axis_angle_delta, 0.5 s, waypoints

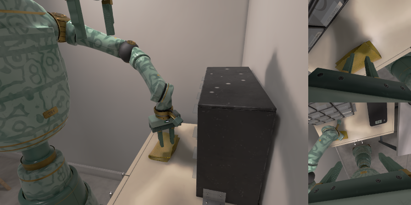R 411 -23 473, 0 0 -100, 0 -100 0, 110. L 520 143 57, 2 5 -100, -82 -57 -5, 32. Camera 685 -427 474, -31 87 -38, 95 31 -8

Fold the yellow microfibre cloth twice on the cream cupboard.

right position: 0.0 0.0 0.0
left position: -1.9 -3.8 -0.5; rotation: 0.05 -0.06 1.00 37.1
